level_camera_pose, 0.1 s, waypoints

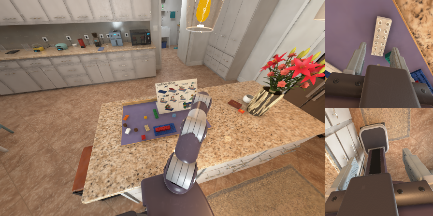R 405 523 -101, 0 100 0, 24 0 -97, 94. L 286 744 608, 0 100 0, -57 0 -82, 52. Base. Head 76 45. Camera 1743, 0 71 71, 100 0 0
R601631225500600500524500403094 L572686402500600500443500418052 B500500500 E500500

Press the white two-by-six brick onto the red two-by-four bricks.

L572686402500600500444500417052
